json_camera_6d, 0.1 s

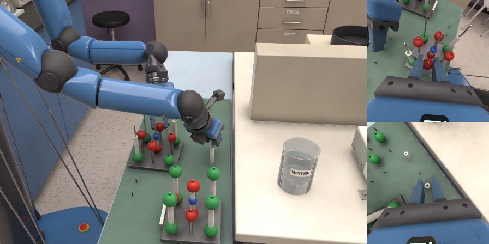R 87 50 1081, 33 40 86, 84 29 -46, 23. L -70 8 1086, 7 98 -18, -100 6 -6, 26. Base. Camera 714, -2 -82 -57
{"right": {"position": [0.087, 0.050, 1.081], "rotation": [0.433, -0.870, 0.235, 0.839, 0.294, -0.457], "gripper": 0.023}, "left": {"position": [-0.070, 0.008, 1.086], "rotation": [0.049, -0.184, -0.982, -0.996, 0.058, -0.061], "gripper": 0.026}, "base": [0.000, 0.000, 0.000]}

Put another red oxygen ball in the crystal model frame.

{"right": {"position": [0.087, 0.050, 1.082], "rotation": [0.433, -0.870, 0.236, 0.839, 0.294, -0.457], "gripper": 0.008}, "left": {"position": [-0.071, 0.010, 1.087], "rotation": [0.048, -0.183, -0.982, -0.996, 0.059, -0.060], "gripper": 0.037}, "base": [0.000, 0.000, 0.000]}
